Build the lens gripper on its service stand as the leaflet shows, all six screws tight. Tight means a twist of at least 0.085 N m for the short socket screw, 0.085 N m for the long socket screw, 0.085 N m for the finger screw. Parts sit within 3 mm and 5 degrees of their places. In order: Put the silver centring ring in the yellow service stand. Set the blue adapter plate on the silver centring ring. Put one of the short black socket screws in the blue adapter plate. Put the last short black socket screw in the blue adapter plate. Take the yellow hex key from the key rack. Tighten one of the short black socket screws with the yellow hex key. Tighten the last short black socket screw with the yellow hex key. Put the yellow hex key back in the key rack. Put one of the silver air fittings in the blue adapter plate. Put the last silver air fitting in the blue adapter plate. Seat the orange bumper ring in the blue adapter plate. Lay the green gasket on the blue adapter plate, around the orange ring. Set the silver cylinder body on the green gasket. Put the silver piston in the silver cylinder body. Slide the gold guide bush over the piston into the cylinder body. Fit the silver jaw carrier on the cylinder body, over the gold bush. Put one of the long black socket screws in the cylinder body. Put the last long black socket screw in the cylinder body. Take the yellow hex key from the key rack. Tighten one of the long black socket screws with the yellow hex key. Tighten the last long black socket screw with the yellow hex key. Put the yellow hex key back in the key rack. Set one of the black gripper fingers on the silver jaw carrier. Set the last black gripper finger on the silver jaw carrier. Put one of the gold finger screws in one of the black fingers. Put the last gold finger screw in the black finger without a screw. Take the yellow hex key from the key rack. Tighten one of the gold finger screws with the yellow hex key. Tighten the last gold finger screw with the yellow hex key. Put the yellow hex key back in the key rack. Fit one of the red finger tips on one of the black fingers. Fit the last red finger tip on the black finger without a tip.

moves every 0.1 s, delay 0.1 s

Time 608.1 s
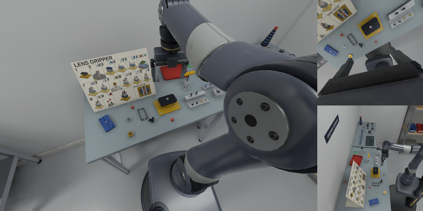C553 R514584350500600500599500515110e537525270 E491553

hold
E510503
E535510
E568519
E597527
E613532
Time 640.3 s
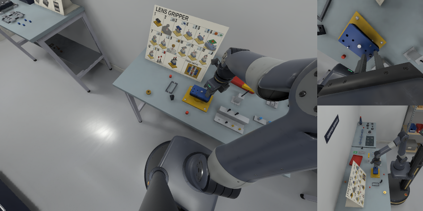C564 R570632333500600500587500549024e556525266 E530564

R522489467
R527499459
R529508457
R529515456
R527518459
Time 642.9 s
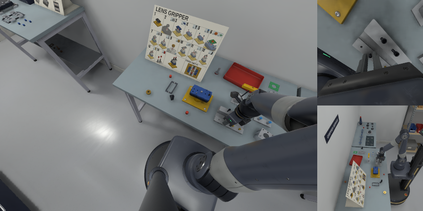C564 R592649300500600500587500550013e562523258 E530564

R501499500500500500497
hold
hold
R500499500
R500491500500500500497
R498480501500501500500
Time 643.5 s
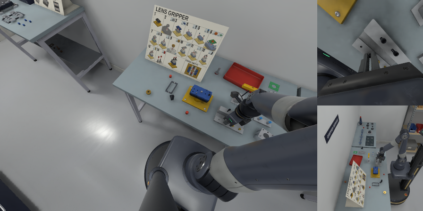C564 R592648300500600500587500550009e562523258 E530564

R491471509500503500500
R482468519500506500500
R475472528500508500500
R470477534500508501500
R468482537500508501500
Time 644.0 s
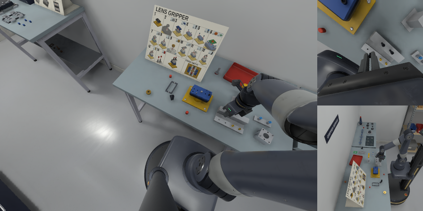C564 R585634307501600500591500542008e555522250 E530564

R467485536500508500500
R466486536500508500500
R467486536501508501500
R466487538501509501500
R467490537500508501500
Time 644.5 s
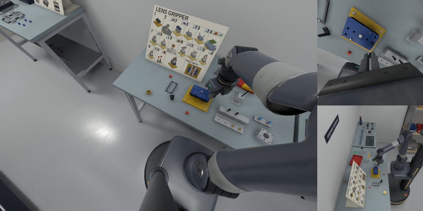C564 R567625327501600500596499528008e554523257 E530564

R470498533500507501500
R475506527501506501500
R486511515
R495511504
R500508499
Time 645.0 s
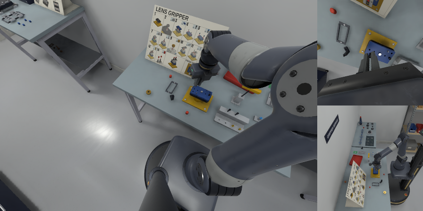C564 R553625343500600500599500517008e552525269 E530564

R501504499
hold
hold
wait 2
R501500499
R500502499
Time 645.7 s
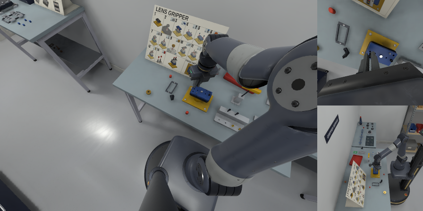C564 R553627343500600500599500517008e552526271 E530564

R500504500
R500505500
R501506499
R501506499
R501505499
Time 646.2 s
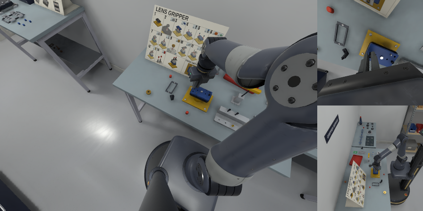C564 R553630343500600500599500517008e552526272 E530564

R500505499
R500505499
R500505499
R501504499
hold
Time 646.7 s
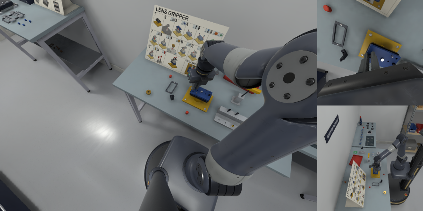C564 R552633343500600500599500517008e552527274 E530564

hold
R500500499500500500523
hold
hold
hold
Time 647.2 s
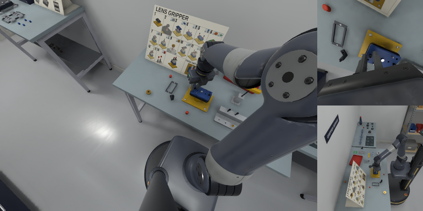C564 R553634343500600500599500517025e552527274 E530564

hold
R501493500
R501484500
R511476498500496500500
R528470496500488500500
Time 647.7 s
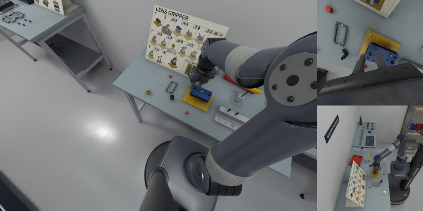C564 R553629343500600500598500518032e552526272 E530564

R543472494500482500500
R551478493500480500500
R554483493500480500500
R555485493500480499500
R555486492499480499500
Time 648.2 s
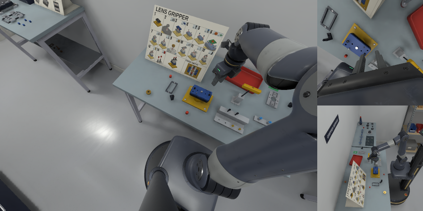C564 R578617340499600500587501550032e557525266 E530564

R555487492499480499500
R556488493500480499500
R556489493500479499500
R551496492500481500500
R546505493500484500500
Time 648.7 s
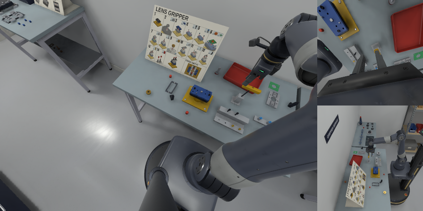C564 R607610336500600500562500579032e565526267 E530564

R532509495500489499500
R513509498500495499500
R501506499
hold
R500500500
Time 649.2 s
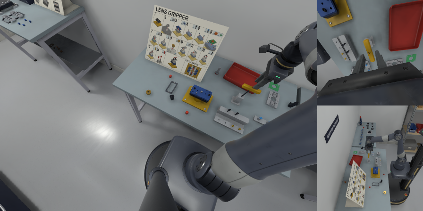C564 R618614334500600500551500586032e571528270 E530564

hold
hold
R500507499
R499519498500500502500
R499531498501500503500
R498539498501500503500
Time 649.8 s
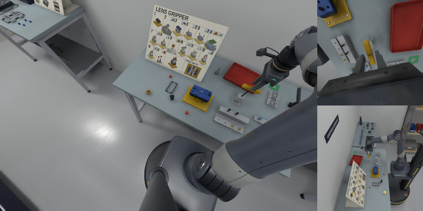C564 R618620334498600500551501586032e572529272 E530564

R498535499
R499525500
R499514499
R499505499
hold
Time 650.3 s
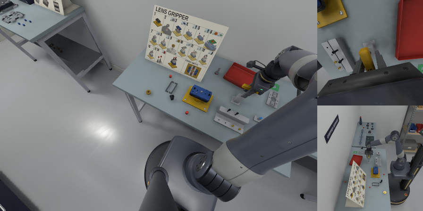C564 R617634334496600501551501586032e576532277 E530564

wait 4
R500499498
hold
hold
R500500500500500500468
hold
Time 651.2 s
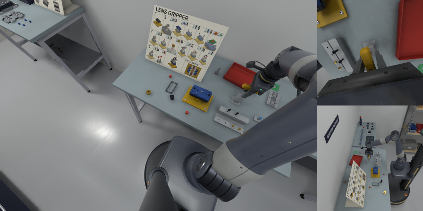C564 R617634334496600501551501586032e576531276 E530564

hold
hold
hold
R500493499
R500483499
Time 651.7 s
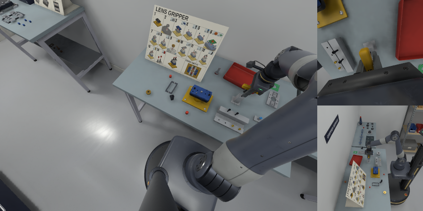C564 R617634334496600501551502586017e576532277 E530564

R501472499
R502464499
R493462499500489500500
R478464498500471499500
R464470497500459499500
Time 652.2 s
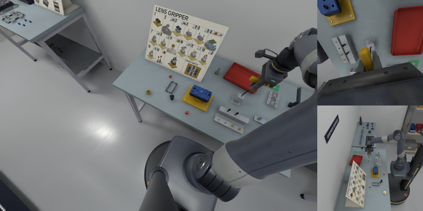C564 R615617334496600500540501592017e572528271 E530564

R456476497500454499500
R453481498500454499500
R451483498500453499500
R451485498501453500500
R451487498501453500500
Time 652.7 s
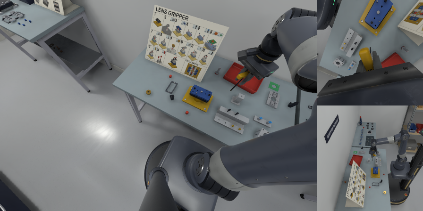C564 R590605333500600499455501589017e560524261 E530564

R454493498501456500500
R459502498501463500500
R473508499501475501500
R489510500500489501500
R499509500
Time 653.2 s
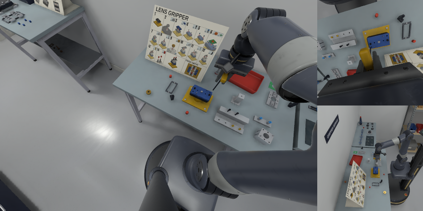C564 R570605332501600501410500543017e554522253 E530564

R501506500
R501503499
hold
hold
R500501499
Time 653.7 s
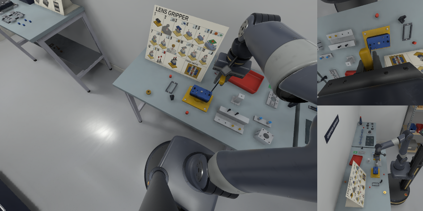C564 R570608332500600500410500543017e554522254 E530564

R500507499499499500500
R501514499498498501500
R501514499499500501500
R500509499500503500500
R500505499500505500500
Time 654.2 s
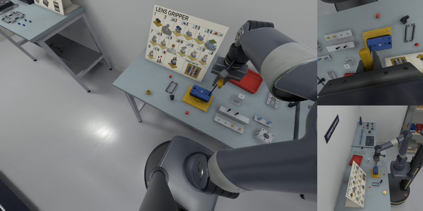C564 R570613332499600499410500543017e555523257 E530564

R500504499500507500500
R501502500500514500500
R500500500500524500500
R500500499500538500500
R500500500500550500500
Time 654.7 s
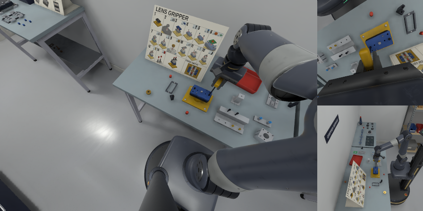C564 R570614332499600498427500568017e555523257 E530564

R500500500500555500500
R500500499500556500500
R500500499500556500500
R500500499500556500500
R500500500499557500500
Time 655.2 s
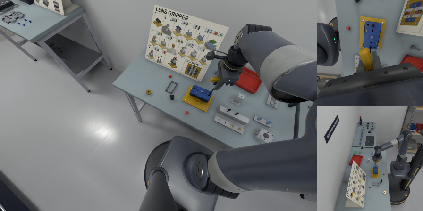C564 R570614332498600500522500598017e555523257 E530564

R501500500499556501500
R501500499500556501500
R501500499500556500500
R501500500499557500500
R500499500499556500500
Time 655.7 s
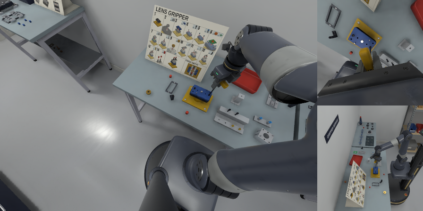C564 R570615333499600501596501528017e555523256 E530564

R500499499500556500500
R500499499500556500500
R501499499500557501500
R501499499500557501500
R500499499500556500500
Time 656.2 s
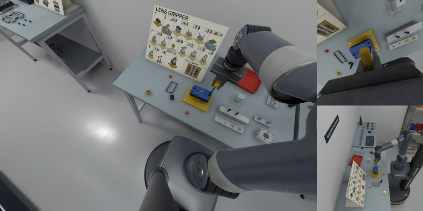C564 R571615333500600501571501430017e555523256 E530564

R500499498500556500500
R500499499500557500500
R500499499500557501500
R500499499500557501500
R501499499500556501500
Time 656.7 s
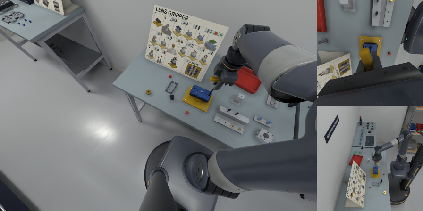C564 R571615332501600500473500404017e555523257 E530564

R500500499500556500500
R500500499500553500500
R500500499500533500500
R500499500500512500500
hold
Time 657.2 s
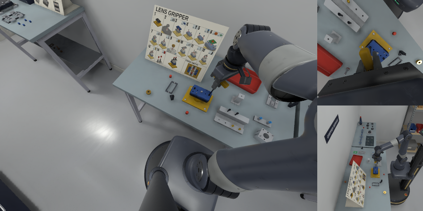C564 R571615332500600499411500455017e555523257 E530564

hold
R501497499501492501500
R501495499501481501500
R500495499501465500500
R500498500500450500500
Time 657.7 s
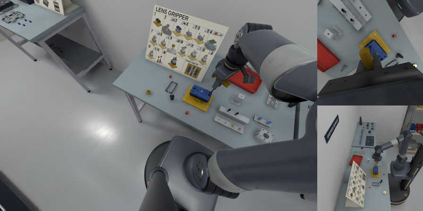C564 R571613332500600500422500438017e555523257 E530564

R500500500500444500500
R500500500500443500500
R500499500500442500500
R500499500500442500500
R500500500500442500500
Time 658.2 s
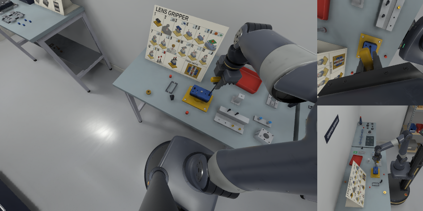C564 R570613333501600500516500401017e555523256 E530564

R500500499500442500500
R500499499500441500500
R501499499500442501500
R501500499500442501500
R500500500500442500500
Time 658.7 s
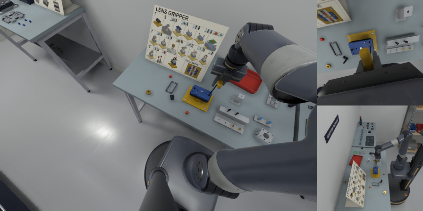C564 R570613332499600501595501470017e555523256 E530564

R500500499501442500500
R500500499500441500500
R500499499500441500500
R500499500500442500500
R500500499501443500500
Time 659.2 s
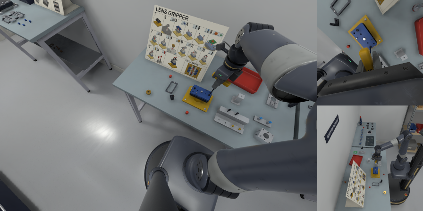C564 R570613332498600500570501572017e555523257 E530564

R500500498501442500500
R500499499500442500500
R501499499500442500500
R501500499500442500500
R501500499500442500500
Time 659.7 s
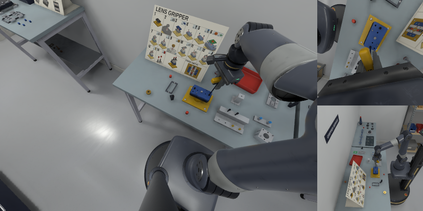C564 R570613332499600499468501595017e555523257 E530564

R500500500500441500500
R500500499500446500500
R501501498501470501500
R501503498501495501500
R501502500500512500500
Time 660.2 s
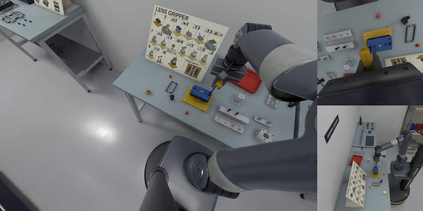C564 R570614332499600499409500542017e555523257 E530564

R500501500500524500500
R500500499500538500500
R500500499500550500500
R500500500499556500500
R500500500499557500500
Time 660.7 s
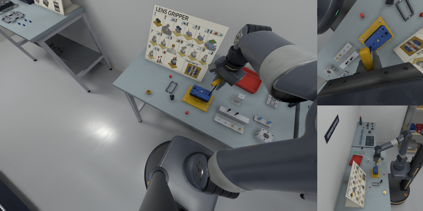C564 R570615332499600499454500589017e555523257 E530564

R500500499500557500500
R500500499500557500500
R500500500499557500500
R500500500499557500500
R501500499500557500500
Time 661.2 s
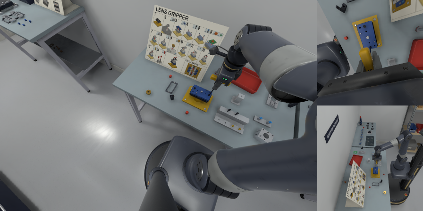C564 R570615332499600500557501582017e555523257 E530564

R501500499500557501500
R501500499500557501500
R500500500499557500500
R500500500499557500500
R500500499500556500500
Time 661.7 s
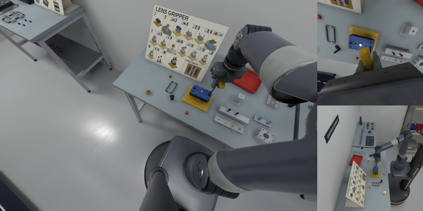C564 R570615333500600501599500489017e555523257 E530564

R500500499500557500500
R501500499500558501500
R501500499500557501500
R501500499500557501500
R500500499500557500500
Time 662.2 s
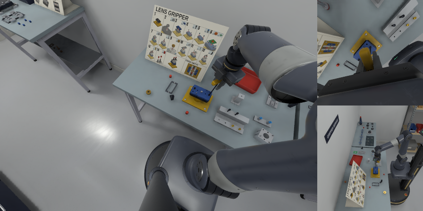C564 R571615333501600501537500407017e555523257 E530564

R500500499500558500500
R500500499500557500500
R500500499500556500500
R500500499500557500500
R500500498501554500500
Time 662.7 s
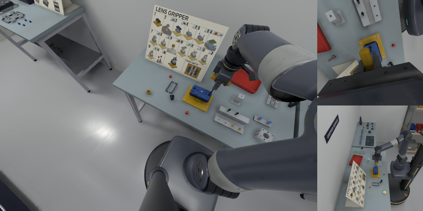C564 R571615332501600499436500423017e555523257 E530564

R500500499501534500500
hold
hold
R500500500500500500500
hold
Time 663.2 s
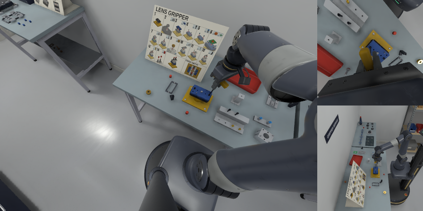C564 R570615332501600499411500455017e555523257 E530564

hold
R501497500500492501500
R501495500500482501500
R500496499501465500500
R500498499501450500500
